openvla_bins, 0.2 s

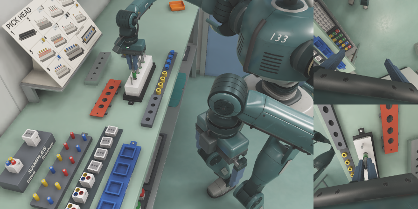R -97 -157 1153, 6 71 70, -97 -13 21, 11. L 138 130 649, 6 71 70, 51 59 -63, 110. Base. Camera 822, -6 -71 -70

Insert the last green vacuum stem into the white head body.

128 130 130 128 129 129 0 128 128 128 128 128 128 255 128 128 128
